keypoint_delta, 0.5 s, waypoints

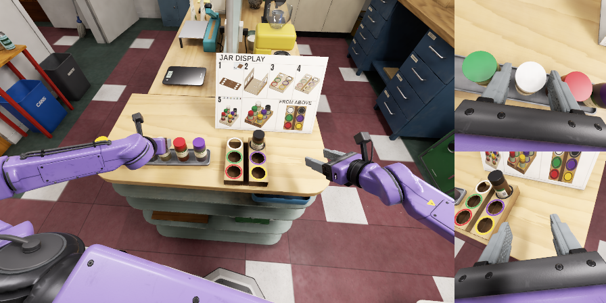R 280 508 348, -35 59 73, 90 0 43, 60. L -242 562 449, -2 71 70, 100 0 3, 57. Base. Camera 661, 0 81 59, 100 0 0

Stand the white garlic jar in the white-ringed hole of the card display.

R500500500 L498510502504499501504500503 B500500500
